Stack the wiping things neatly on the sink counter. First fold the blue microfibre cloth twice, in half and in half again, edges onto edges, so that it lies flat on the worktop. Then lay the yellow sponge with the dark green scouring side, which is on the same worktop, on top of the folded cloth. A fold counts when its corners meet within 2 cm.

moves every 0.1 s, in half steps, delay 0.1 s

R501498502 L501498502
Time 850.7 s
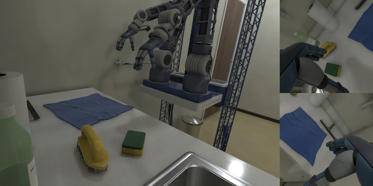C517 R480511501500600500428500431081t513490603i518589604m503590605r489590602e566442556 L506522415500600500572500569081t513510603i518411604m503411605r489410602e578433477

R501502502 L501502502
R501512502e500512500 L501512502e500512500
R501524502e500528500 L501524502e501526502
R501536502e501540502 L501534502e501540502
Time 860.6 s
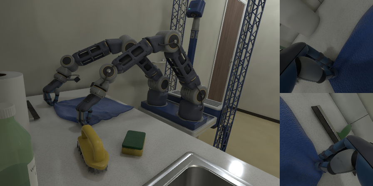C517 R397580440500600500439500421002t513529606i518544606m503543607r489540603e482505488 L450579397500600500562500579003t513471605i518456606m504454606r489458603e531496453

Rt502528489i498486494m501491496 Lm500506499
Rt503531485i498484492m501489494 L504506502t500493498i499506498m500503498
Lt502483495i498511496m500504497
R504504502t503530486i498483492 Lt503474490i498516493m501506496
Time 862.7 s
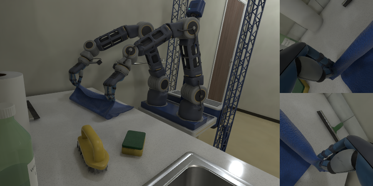C517 R419561468500600500439500421000t513532605i519545606m501542606r489538602e504482508 L471561424500600500561500579000t512469605i518457606m504457605r489462603e556479470

R550542560 L546540555
R545538556 L544538552
R541534552 L539536546
R535528544 L531528539
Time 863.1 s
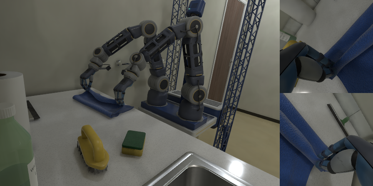C517 R429570480500600500439500421000t513532605i519545606m501542606r489538602e509479515 L481570435500600500561500579000t512469605i518457606m504457605r489462603e561477475

R529524536 L526524533
R524518527 L523518525
R518512519 L518512519
R509506511
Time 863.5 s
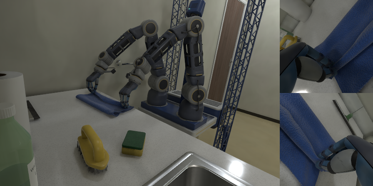C517 R434575487500600500439500421000t513532605i519545606m501542606r489538602e511478519 L486575441500600500561500579000t512469605i518457606m504457605r489462603e563476477

L504502505
R502498503
hold
R503498500
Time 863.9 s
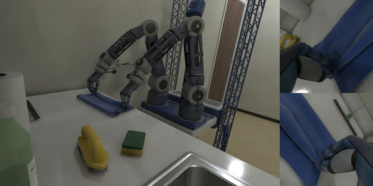C517 R435575488500600500439500421000t513532605i519545606m501542606r489538602e511478519 L486576442500600500561500579000t512469605i518457606m504457605r489462603e564476477

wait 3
Rt502526488i497485493m503492496r500502501 Lt503475489i498515493m500506496r500498500
Rt501510495i498498498m501502498r500507501 Lt502490495i500500499m500496499r499491501
Rt499489499i498513500m501517500r498519501 Lt500510500i500485500m500487500r498480501
Rt498481500i497519500m501521501r500525500 Lt500519500i499481500m500479500r499478500
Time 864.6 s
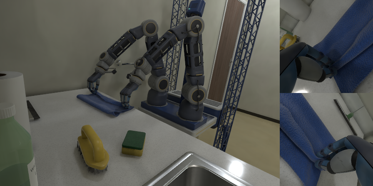C517 R435576488500600500439500421001t514532605i521546606m502545606r489542603e511478519 L486576442500600500561500579002t513468604i519454606m503454605r489457603e564476477

Rt499478500i498516499m502516499 Lt500522500i499483499m500482500
Rt500487500i498512499m501510499r501510499 Lt500513500i499489499r502493499
Rt500496499i499505499r501504499 Lt500504500m500497500r501494499
Ri500502500 Li500498500
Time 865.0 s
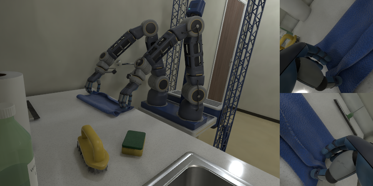C517 R435576488500600500439500421039t513513604i518565605m504564605r489564602e511478519 L486576442500600500561500579041t513488604i517435605m503434605r489438603e564476477

hold
hold
R506498508 L506498508
R517498522 L516498520
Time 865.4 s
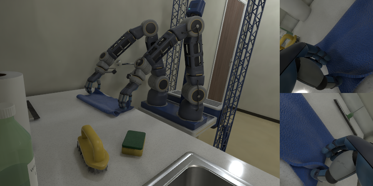C517 R435576488500600500439500421040t513513604i518565605m504566605r490566602e511478519 L486576442500600500561500579040t513487605i518434605m503434605r489434602e564476477

R527498534t500500501 L527498534
R535498544 L536498545
R539494548 L539494548
R539486548 L537486547
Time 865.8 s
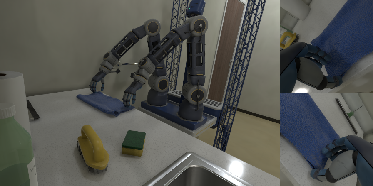C517 R441576495500600500438500421040t513513605i518565605m504566605r490566602e515476522 L492576450500600500561500579040t513487605i518434605m503434605r489434602e569475479

R530472538 L532472536
R517454522 L519454523
R507440509 L509442511
R505436506 L504436505
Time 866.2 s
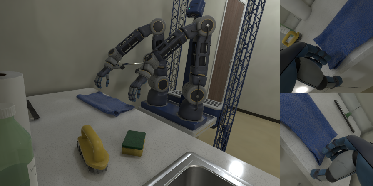C517 R446568502500600500439500421040t513513605i518565605m504566605r490566602e524475528 L497568456500600500561500579040t513487605i518434605m503434605r489434602e579474480

R504438505 L504440505
R504448502 L504448505
R504464502 L504462502
R502482503
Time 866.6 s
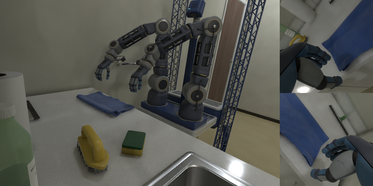C517 R446557502500600500439500421040t513513605i518565605m504566605r490566602e532474531 L498557457500600500561500579040t513487605i518434605m503434605r489434602e588474480

R501494502
hold
L501498502
L501498502
hold
R498500494500508500500 L508498491
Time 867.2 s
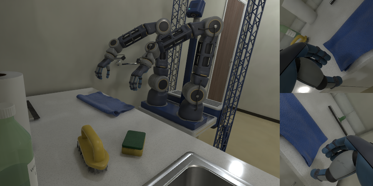C517 R446556503500600500439500421040t513513605i518565605m504566605r490566602e533474531 L498556457500600500561500579040t513487605i518434605m503434605r489434602e589474480

R492500486500520500500 L516496482498498501500
R487502480500528500500 L523494474
R486504476500534500500 L526492469500496500500
R484504474500536500500 L529490466
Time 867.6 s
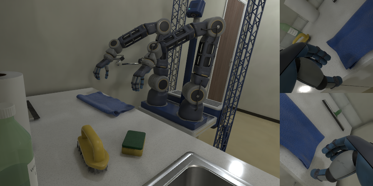C517 R444556499500600500427500431040t513513605i518565605m504566605r490566602e533474531 L501555452500600500561500580040t513487605i518434605m503434605r489434602e592474480

R483502472500538500500 L531492465500496500500
R482502474500538500500 L531492465500496500500
R482502474500538500500 L529492466
R484504474500536500500 L528492465500498500500
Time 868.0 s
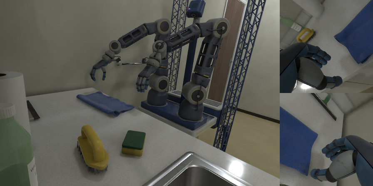C517 R440557493501600500411501454040t513513605i518565605m504566605r490566602e531474529 L507554445500600500558500581040t513487605i518434605m503434605r489434602e597475480

R484504474498536501500 L528492465500496500500
R483502475498538501500 L526492469
R484504477500538500500 L524494473500496500500
R485504478500538500500 L523494477
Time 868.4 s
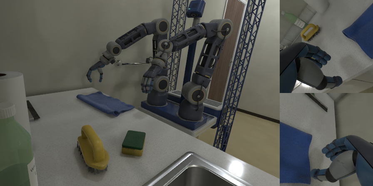C517 R436558488501600500402501479040t513513605i518565605m504566605r490566602e528474526 L513552437500600500557500582040t513487605i518434605m503434605r489434602e601475480

R488506482498538501500 L523494477e515504493
R488504484500538503500 L520494477497498500500
R487506487500538500500 L520496477
R488510489499538498500 L524496473500498500500
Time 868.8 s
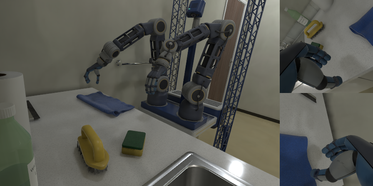C517 R433560484500600500400500506040t513513605i518565605m504566605r490566602e522475521 L517551432500600499555500583040t513487605i518434605m503434605r489434602e604476480

R488516489498538497500 L529496469500498500500
R489518493498536497500 L529494466500496500500
R492518499499536496500 L529496466
R496516501499530496500 L538496454500496500500
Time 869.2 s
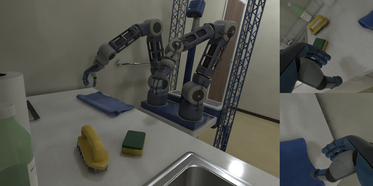C517 R431564481503600498406503533040t513513605i518565605m504566605r490566602e516477516 L522551425500600500553500585040t513487605i518434605m503434605r489434602e607477480

R497512502498522497500 L551496439
R500508503499516498500 L558494428500496500500e521506488
R501506504499514498500 L561494423498494501500e520506484
R501508504499514498500 L563494422
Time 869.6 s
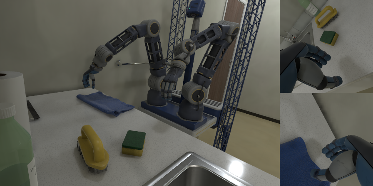C517 R430566482504600497412505548040t513513605i518565605m504566605r490566602e512479512 L533550411500600500551500586040t513487605i518434605m503434605r489434602e610478479

R500508503499512498500 L564494423500496500500
R500506503499512498500 L564496423500494500500
R500506503499514498500 L563496422
R500506503499514498500 L563494422499496498500e511508466
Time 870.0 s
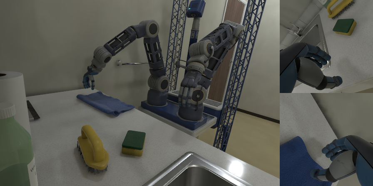C517 R430568482505600496417507556040t513513605i518565605m504566605r490566602e510480510 L546550395500600500548500588040t513487605i518434605m503434605r489434602e613479475

R500506503499512498500 L563494422499494498500e517512461
R501506504499512498500 L563494424e519514459
R501506504499512498500 L559494430498496501500e519514459
R500504503499510498500 L548496441498496501500e517514463
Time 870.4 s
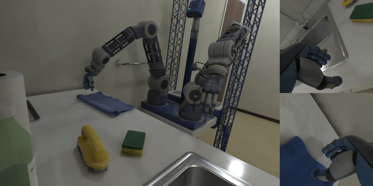C517 R429570482506600494423508564040t513513605i518565605m504566605r490566602e508481509 L559549378500600500545500589040t513487605i518434605m503434605r489434602e616481466

R498504501500508500500 L536496456500496500500
R500502503 L521496475
L509498493
L503498500
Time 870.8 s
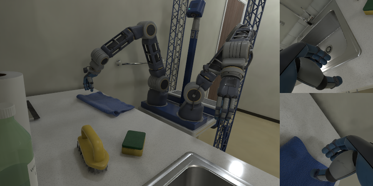C517 R429571482506600494426509567040t513513605i518565605m504566605r490566602e507481508 L566548370500600501543500590040t513487605i518434605m503434605r489434602e619484460

L501498502
hold
hold
hold
L500498503
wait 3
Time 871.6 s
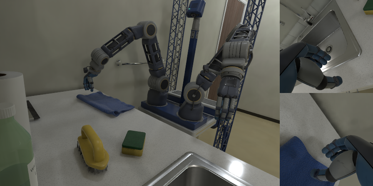C517 R429571482506600494426509567040t513513605i518565605m504566605r490566602e507481508 L566548370500600500543500590040t513487605i518434605m503434605r489434602e619484460

R501502502
R503506500
R504510499
R503510498
R503510498
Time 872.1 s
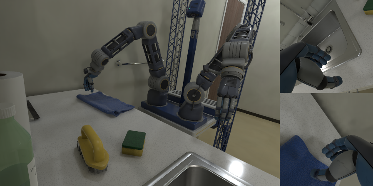C517 R429572482506600494426508567040t513513605i518565605m504566605r490566602e507482507 L566548370500600500543500590040t513487605i518434605m503434605r489434602e619484460

R504508499
R504508499
R504510499
R504510499
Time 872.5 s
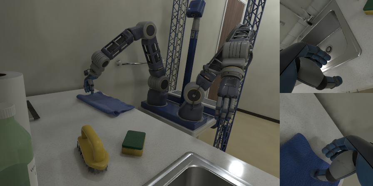C517 R430574482506600494426508567040t513513605i518565605m504566605r490566602e506482506 L566548370500600500543500590040t513487605i518434605m503434605r489434602e619484460

R504510499
R504510499
R503510500
R501508502
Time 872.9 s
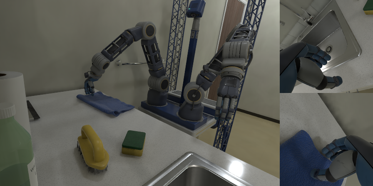C517 R431577481506600494426509567040t513513605i518565605m504566605r490566602e505483505 L566548370500600500543500590040t513487605i518434605m503434605r489434602e619484460

R501510502
R501510502
R501510502
R501510502
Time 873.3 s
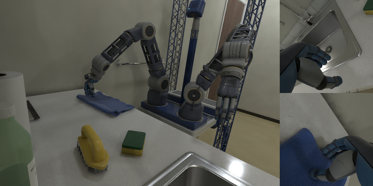C517 R431579481506600494426508567040t513513605i518565605m504566605r490566602e505483504 L566548370500600500543500590040t513487605i518434605m503434605r489434602e619484460

R501498502
Rr499501501
Rt500500499
Rr499501501
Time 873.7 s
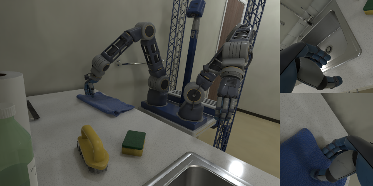C517 R431579481506600494426508567040t513513605i518565605m504566605r490565602e504483504 L566549370500600500543500590040t513487605i518434605m503434605r489434602e619484460

hold
Rr500502501
Rt500501500i500499500m500499500r500499500
R503502500499502498500t500505500i500495500m500495500r500495500
R504502499
R506502498i500495500m500495500r500495500
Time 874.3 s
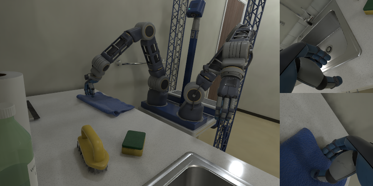C517 R431579481506600494426509567038t512514604i518564605m504565605r489564602e504483504 L566548370500600500543500590040t513487605i518434605m503434605r489434602e619484460

R507502497t500504500i500495500m500495500r500495500
R507502497m500495500r500495500
R507502497t500503501i500495500m500495500r500495500
R507502497t500503501i500495500m500495500r500495500
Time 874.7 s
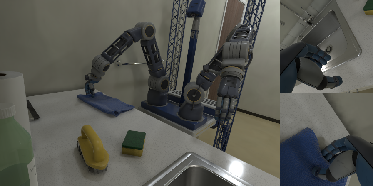C517 R432580480507600494427509567027t512519604i518558605m504558605r489557602e505483504 L566549370500600500543500590040t513487605i518434605m503434605r489434602e619484460

R507502497t500503500i500495500m500495500r500495500
R507504497t500504500i500495500m500495500r500495500
R509504495t500504500i500495500m500495500r500495500
R509502495i500495500m500495500r500496500
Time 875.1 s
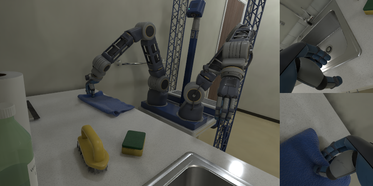C517 R433580479507600494427509568016t512523604i518552605m504553605r489551602e505483504 L566549370500600500543500590040t513487605i518434605m503434605r489434602e619484460

R507502497t500503501i500494500m500494500r500496500
R507504497t500503501i500494500m500494500r500496500
R507504497t500504500i500493499m500493499r500496500
R507504497t501506500i500492498m500492499r500496500
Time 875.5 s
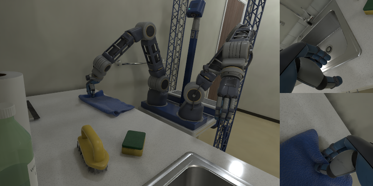C517 R434580478507600494427509567009t512527605i518548606m503548607r489546602e505483504 L566549370500600500543500590040t513487605i518434605m503434605r489434602e619484460

Rt501502500i500491498m500492499r500495500
Rt501508498i499493498m500495497r500494500
Rt502519493i498487495m501492495
Rt503529489i497483493m501490494
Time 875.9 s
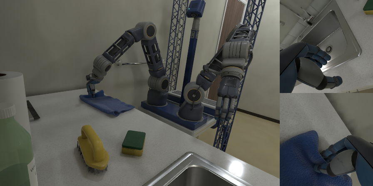C517 R434579478507600494427509567006t512526606i519545606m503545607r489541602e506483504 L566549370500600500543500590040t513487605i518434605m503434605r489434602e619484460

Rt504530487i497482492m501489494
hold
Rt504530487
hold
R506492498502498503500m500488494
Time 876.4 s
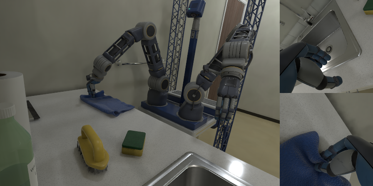C517 R434579477507600493427509567004t512528605i519543606m504545607r489539602e506483503 L566549370500600500543500590040t513487605i518434605m503434605r489434602e619484460

R509474495504496505500
R517450489506494508500i496482492
R523428481510492510500t503531487
R533426474507484509500
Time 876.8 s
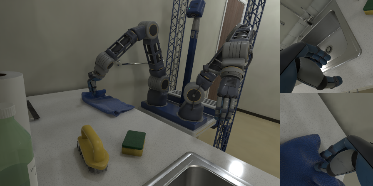C517 R437572476503600497424504565003t513528605i519544606m501543606r489538602e509482505 L566548370500600500543500590040t513487605i518434605m503434605r489434602e619484460

R538434470504474505500
R545448464501466502500m503489495
R552460456500464500500i497481491
R560480450500468500500
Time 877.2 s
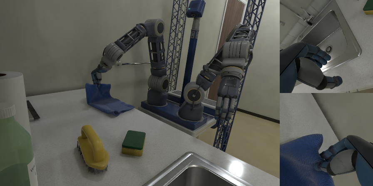C517 R445560468500600500413500549002t513528606i519544606m501543606r489538602e518478510 L566548370500600500543500590040t513487605i518434605m503434605r489434602e619484460

R563502444500476500500
R562522446500482500500
R561536449500488500500
R557540452500490500500
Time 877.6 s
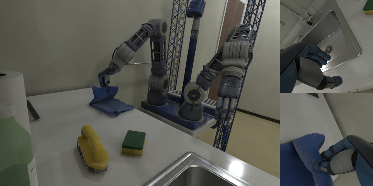C517 R458562457500600500406500534002t514529605i517545606m501542607r489538602e523477511 L566548370500600500543500590040t513487605i518434605m503434605r489434602e619484460

R553538458500490500500
R547534463499492498500
R539528469499494498500
R531522475500494500500
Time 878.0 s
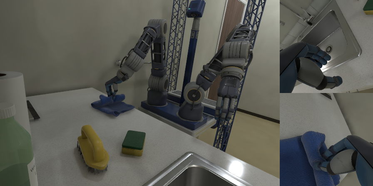C517 R468570447500600500404500528002t514529605i517545606m501542606r489538602e523478505 L566548370500600500543500590040t513487605i518434605m503434605r489434602e619484460

R523516481
R515510490
hold
R503498500
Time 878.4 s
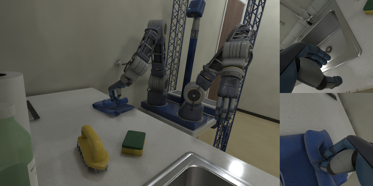C517 R472573444500600501403500526002t514529605i517545606m501542606r489538602e522479501 L566549370500600500543500590040t513487605i518434605m503434605r489434602e619484460

hold
R501498502500498500500
hold
Rt501525489i499484493m503493496r500504501
Rt499507497i500500499m502507499r498515502
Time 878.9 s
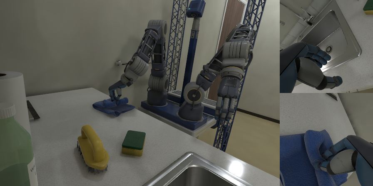C517 R473573444500600501403500525002t514529605i517546606m501542606r489538602e522479501 L566549370500600500543500590040t513487605i518434605m503434605r489434602e619484460

Rt498487499i501517499m500523500r498526501
Rt498481499i501522499m501522500r499525500
Rt499478499i500518498m501516498r501516499
Rt500488500i500511499m501509499r502508499
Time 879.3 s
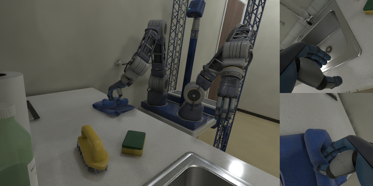C517 R473573444500600501403500525027t513520605i518559606m502560607r487561603e522479501 L566549370500600500543500590040t513487605i518434605m503434605r489434602e619484460

Rt500496500i500503500m500504499
hold
R505498491
R512496473t500501500
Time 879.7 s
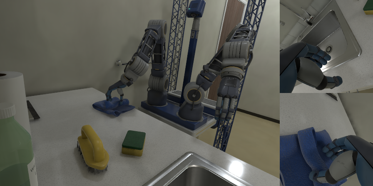C517 R473573444500600501403500525047t513509604i518569606m503568605r489569603e522479501 L566549370500600500543500590040t513487605i518434605m503434605r489434602e619484460

R518494452
R523494436
R524490427
R521482427
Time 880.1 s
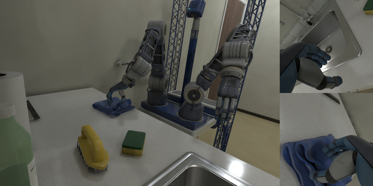C517 R476572434500600501403500525046t512510604i518569606m503569605r489569603e521482495 L566549370500600500543500590040t513487605i518434605m503434605r489434602e619484460

R513484439
R502498458
R497518477
R498534491
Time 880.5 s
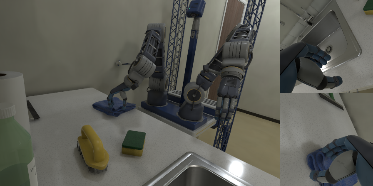C517 R478570421500600501403500525046t512510604i518569606m503569605r489569603e520486487 L566549370500600500543500590040t513487605i518434605m503434605r489434602e619484460

R500536500
R501528504
R501516504
hold
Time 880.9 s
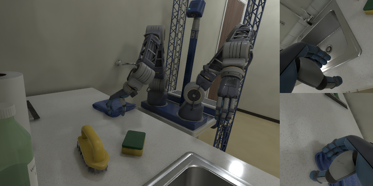C517 R478577420500600501403500525046t512510604i518569606m503569605r489569603e519488483 L566549370500600500543500590040t513487605i518434605m503434605r489434602e619484460

R501492502m500500501
R501470502
R501442502
R503416500
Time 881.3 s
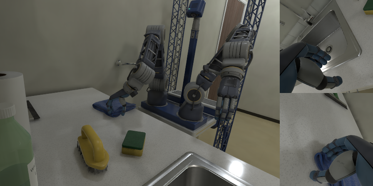C517 R478575420500600501403499525046t512510604i518569606m503569605r489569602e520488484 L566549370500600500543500590040t513487605i518434605m503434605r489434602e619484460

R511408494
R519414485
R525432480
R525450480
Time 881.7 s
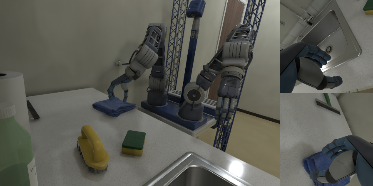C517 R480558418500600500403500525046t512510604i518569606m503569606r489569602e522485489 L566548370500600500543500590040t513487605i518434605m503434605r489434602e619484460

R517470486e498502497
R509488495
hold
R501498502
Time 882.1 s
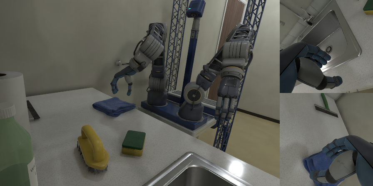C517 R483551415500600501403500525046t512510604i518569606m503569606r489569602e522485488 L566548370500600500543500590040t513487605i518434605m503434605r489434602e619484460

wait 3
R500500503
hold
R500498503
hold
